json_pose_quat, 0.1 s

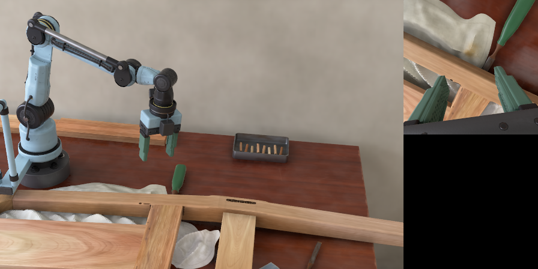R 358 -99 971, -11 -4 -99, 81 58 -11, 67. Camera 628 -1559 1947, -9 85 -53, 99 12 2
{"arm": {"position": [0.358, -0.099, 0.971], "rotation": [0.039, -0.459, -0.887, 0.044], "gripper": 0.067}}

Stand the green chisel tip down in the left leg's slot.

{"arm": {"position": [0.374, -0.071, 0.951], "rotation": [0.048, -0.529, -0.846, 0.048], "gripper": 0.064}}
